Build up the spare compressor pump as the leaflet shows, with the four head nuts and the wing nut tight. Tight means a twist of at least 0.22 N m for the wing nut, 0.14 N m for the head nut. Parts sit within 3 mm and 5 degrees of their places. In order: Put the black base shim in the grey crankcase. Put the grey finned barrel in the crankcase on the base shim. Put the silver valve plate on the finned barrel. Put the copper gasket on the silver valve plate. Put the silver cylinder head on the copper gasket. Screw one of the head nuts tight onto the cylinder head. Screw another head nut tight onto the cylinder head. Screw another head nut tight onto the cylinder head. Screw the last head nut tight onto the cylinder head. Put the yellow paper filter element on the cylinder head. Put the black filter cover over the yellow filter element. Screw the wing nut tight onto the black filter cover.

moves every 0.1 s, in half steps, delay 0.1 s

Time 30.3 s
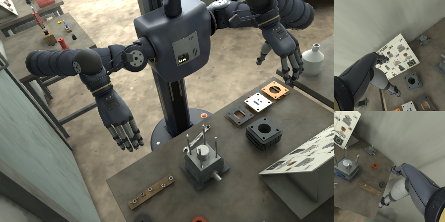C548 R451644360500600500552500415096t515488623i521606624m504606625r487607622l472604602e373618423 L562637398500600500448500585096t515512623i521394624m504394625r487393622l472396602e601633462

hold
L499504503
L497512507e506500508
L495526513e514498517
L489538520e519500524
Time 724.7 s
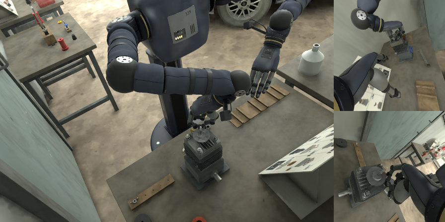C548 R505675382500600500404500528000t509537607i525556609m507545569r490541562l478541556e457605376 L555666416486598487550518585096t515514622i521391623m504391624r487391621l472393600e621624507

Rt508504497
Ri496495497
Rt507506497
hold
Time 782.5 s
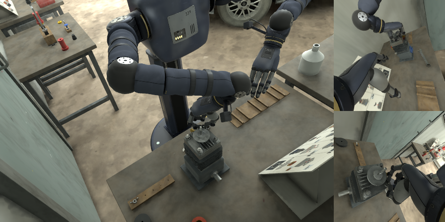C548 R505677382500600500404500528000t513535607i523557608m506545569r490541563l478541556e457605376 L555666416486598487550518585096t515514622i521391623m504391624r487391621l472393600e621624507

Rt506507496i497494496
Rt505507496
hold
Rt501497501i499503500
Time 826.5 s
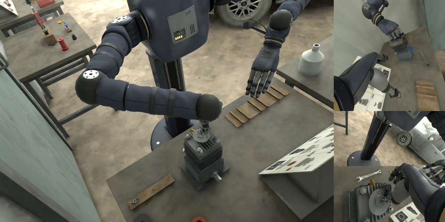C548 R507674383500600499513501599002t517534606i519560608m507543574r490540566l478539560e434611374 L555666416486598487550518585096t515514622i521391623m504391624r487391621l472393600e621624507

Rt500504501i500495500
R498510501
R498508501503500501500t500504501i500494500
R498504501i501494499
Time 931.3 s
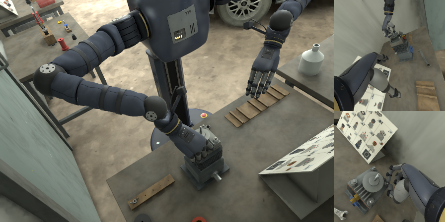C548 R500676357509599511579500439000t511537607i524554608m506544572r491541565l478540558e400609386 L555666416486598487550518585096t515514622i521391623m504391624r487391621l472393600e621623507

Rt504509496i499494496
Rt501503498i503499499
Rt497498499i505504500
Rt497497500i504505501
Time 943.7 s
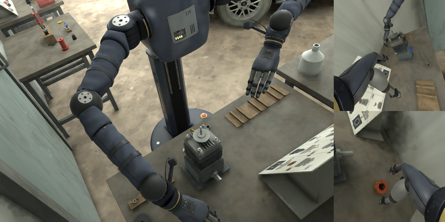C548 R493707317500600500595500468086t515496624i524597625m506598625r491540566l478540559e420629377 L555666416486598487550518585096t515514622i521391623m504391624r487391621l472393600e621624507

R501528494t500506501i500496501m500498500
R502530492t500501500i500499500
R503534493m500499500
R502534496e519516499
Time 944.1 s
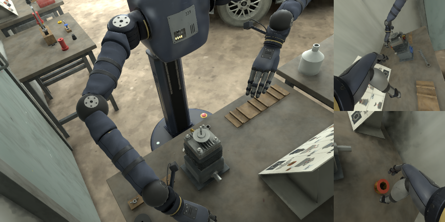C548 R493713315500600500595500468080t515500625i524594626m506596625r491540566l478540559e423633377 L555666416486598487550518585096t515514622i521391623m504391624r487391621l472393600e621624507

R499532498
R498528501
R498522501
R500512500
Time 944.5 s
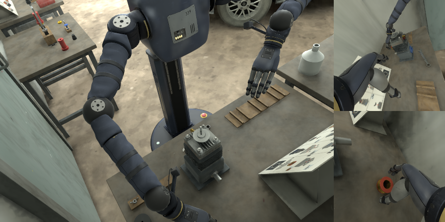C548 R493720315500600500595500468081t515499624i524595625m506595625r491540566l478540559e426637377 L555666416486598487550518585096t515514622i521391623m504391624r487391621l472393600e621623507

R500506500
hold
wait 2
Rt500505500i500495500m500495500
hold
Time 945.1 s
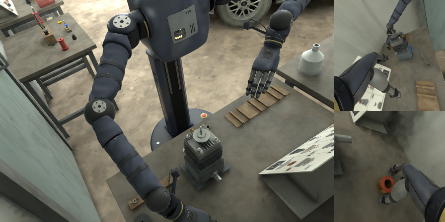C548 R493721315500600500595500468081t515499624i524595625m506595625r491540566l478540559e427639377 L555666416486598487550518585096t515514622i521391623m504391624r487391621l472393600e621623507

Rt500504500i500496500m500495500
Rt500504500i500495500m500495500
Rt500504500m500495500
Rt500504500i500495500m500495500
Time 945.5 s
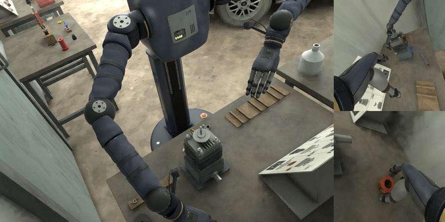C548 R493721315500600500595500468069t515504625i524589625m506589625r491540566l478540559e427639377 L555666416486598487550518585096t515514622i521391623m504391624r487391621l472393600e621623507

Rt500504500i500495500m500495500
Rt500504500i500495500m500495500
Rt500504500i500495500m500495500
Rt500504500i500495500m500495500
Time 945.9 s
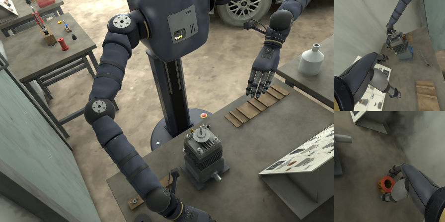C548 R493721315500600500595500468058t515509625i524582625m506582625r491540566l478540559e427639377 L555666416486598487550518585096t515514622i521391623m504391624r487391621l472393600e621623507

Rt500504500i500495500m500495500
Rt500504500i500495500m500495500
Rt500504500i500495500m500495500
Rt500499500i500501500m500495500
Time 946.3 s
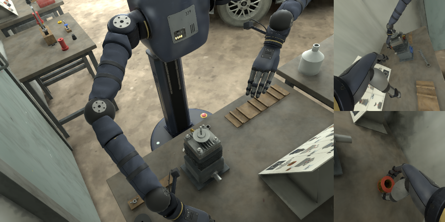C548 R493721315500600500595500468048t515513625i524577626m506576625r491540566l478540559e427639377 L555666416486598487550518585096t515514622i521391623m504391624r487391621l472393600e621623507

Rt500503500i500499500m500499500
Rt500508499i500496499m500499499r499500498l501500499
Rt501514499i499494499m500497499r500500497l501500497
Ri499494499m500495498r500500497
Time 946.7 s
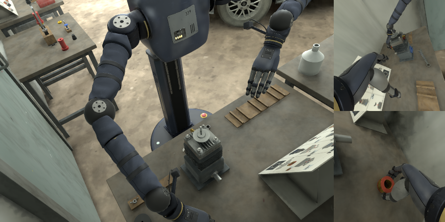C548 R493721315500600500595500468047t515513625i524576626m506574625r490540566l479540559e427639377 L555666416486598487550518585096t515514622i521391623m504391624r487391621l472393600e621623507

Rt501513499i499492499m500494499r500500497l500500498
Rr500500497l500500498
Rr500500497l500500498
Rr500500497l501501498
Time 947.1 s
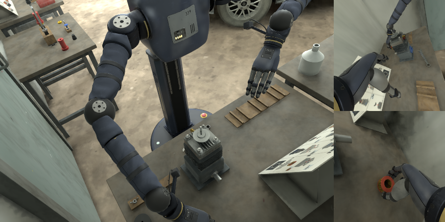C548 R493721315500600500595500468045t515514625i524576625m506574625r490540562l479540556e427639377 L555666416486598487550518585096t515514622i521391623m504391624r487391621l472393600e621623507

hold
Rr500501498l500501498
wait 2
R501488502r499501498l500501498
R503476501
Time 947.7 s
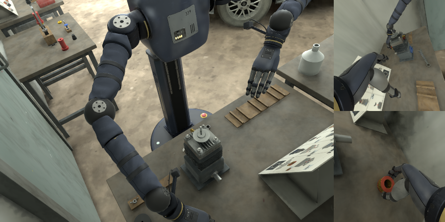C548 R493721315500600500595500468045t515514625i524575625m506574625r491541558l479541552e427639377 L555666416486598487550518585096t515514622i521391623m504391624r487391621l472393600e621623507

R502460499
R500448500r500502499
R499432503
R498424508e474448498
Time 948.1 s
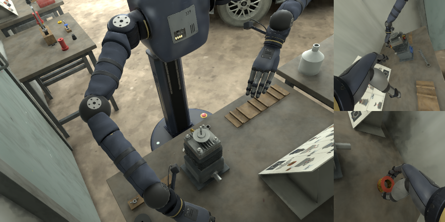C548 R494713315500600499595500468045t515514625i524575625m506574625r490542556l478542551e424634377 L555666416486598487550518585096t515514622i521391623m504391624r487391621l472393600e621623507

R500420514
R504418519
R505420518
R504420517
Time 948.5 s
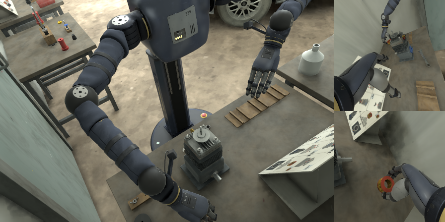C548 R494696318500600499595500468045t515514625i524575625m506574625r490543556l478542551e418623377 L555666416486598487550518585096t515514622i521391623m504391624r487391621l472393600e621624507

R503420518e481454508
R502422523
R504424534
R505428543
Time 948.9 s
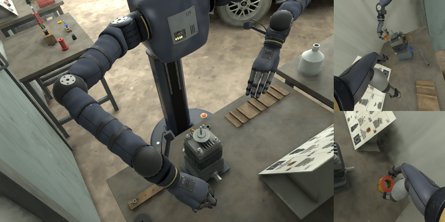C548 R495679322500600499595500468045t515514625i524575625m506574625r490543556l478542551e413614379 L555666416486598487550518585096t515514622i521391623m504391624r487391621l472393600e621624507

R505430545
R505432545
R506432544e483468514
R508432543
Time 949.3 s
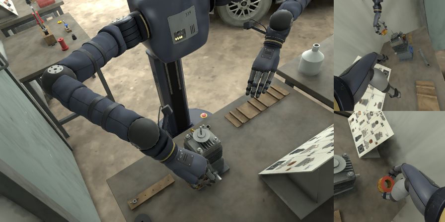C548 R496664331500600499595500468045t515514625i524575625m506574625r490543556l478542551e407608382 L555666416486598487550518585096t515514622i521391623m504391624r487391621l472393600e621624507

R509436548
R508446553
R509466562
R513484571
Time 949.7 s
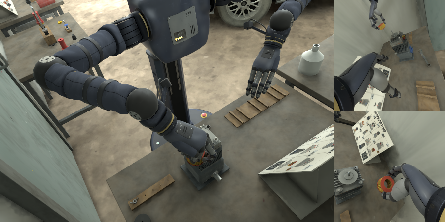C548 R497650342500600499595500468045t515514625i524575625m506574625r490543556l478542551e404602385 L555666416486598487550518585096t515514622i521391623m504391624r487391621l472393600e621624507

R515494577
R516496579e490486510
R515498577
R513504571
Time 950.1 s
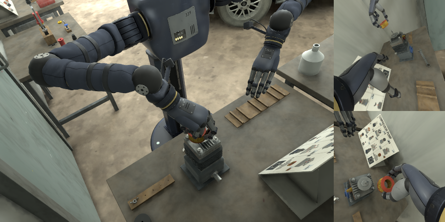C548 R500648358500600499595500468045t515514625i524575625m506574625r490543556l478542551e401600388 L555666416486598487550518585096t515514622i521391623m504391624r487391621l472393600e621624507

R511518551
R509528528
R505528511
R501524504
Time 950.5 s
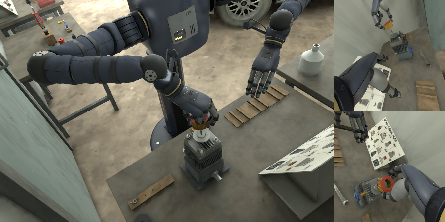C548 R503651370500600499595500468045t515514625i524575625m506574625r490543556l478542551e400600388 L555666416486598487550518585096t515514622i521391623m504391624r487391621l472393600e621624507

hold
R500504500
R500500500
hold
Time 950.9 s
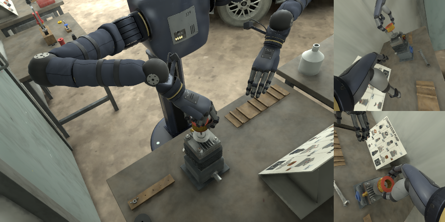C548 R503654370500600500595500468045t515514625i524575625m506574625r490543556l478542551e401601387 L555666416486598487550518585096t515514622i521391623m504391624r487391621l472393600e621624507

hold
R500502500
R500506500
R500510500
R500512500
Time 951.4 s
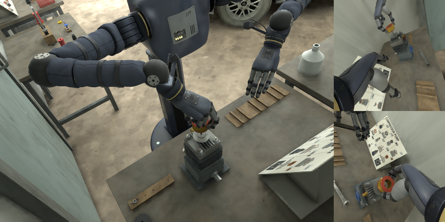C548 R503655370500600499595500468045t515514625i524575625m506574625r490543556l478542551e401601387 L555666416486598487550518585096t515514622i521391623m504391624r487391621l472393600e621624507

R500514500
R499518498
R497520499
R498518501
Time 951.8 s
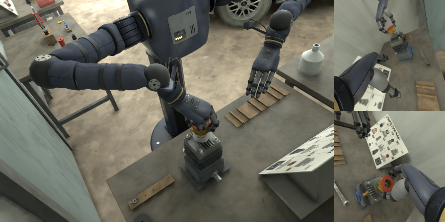C548 R503659370500600500595500468045t515514625i524575625m506574625r490543556l478542551e401602387 L555666416486598487550518585096t515514622i521391623m504391624r487391621l472393600e621624507

R498514501
R500512500e502496499
R500510500
R500506500
